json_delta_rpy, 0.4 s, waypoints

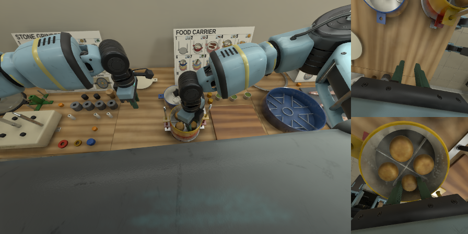R 367 -103 93, -14 -14 -98, 71 -71 0, 38. L 470 133 147, 0 0 -100, -100 5 0, 27. Base. Head -6 60. Camera 148 -7 556, 49 -5 -87, -10 -99 0

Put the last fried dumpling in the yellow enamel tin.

{"right": {"position": {"x": 0.4, "y": 1.3, "z": -3.1}, "grip": 0.34}, "left": {"position": {"x": -0.2, "y": -0.3, "z": 0.2}}, "base": {"forward": 0.0, "left": 0.2, "turn_left": 0.0}, "head": {"pan": 0.1, "tilt": -0.1}}
